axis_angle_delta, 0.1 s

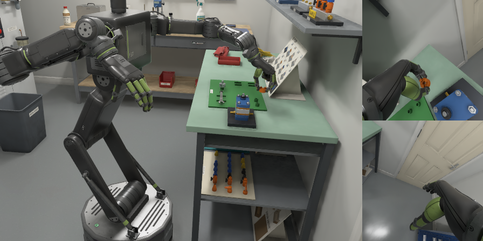R 342 -451 1137, 1 -1 -100, 100 0 1, 96, tips 15 -12 123, 21 106 124, 4 106 125, -13 107 122, -28 104 102. L 628 186 1013, 0 1 -100, -99 -12 0, 22, tips 16 -27 124, 24 -65 125, 6 -64 125, -10 -43 56, -22 -42 51. Base. Camera 785 -1161 1489, -34 83 -44, 92 39 2

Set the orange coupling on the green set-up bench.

right position: 0.0 0.0 -0.1
left position: 0.9 3.9 -3.2; rotation: 0.15 -0.03 0.99 3.5; gripper: 0.7; thumb: 0.2 -2.3 -0.7; index: -0.2 1.1 -0.4; middle: 0.0 1.3 -0.5; ring: 0.0 0.0 0.0; little: 0.1 0.1 0.0
base: 0.0 0.0 0.0
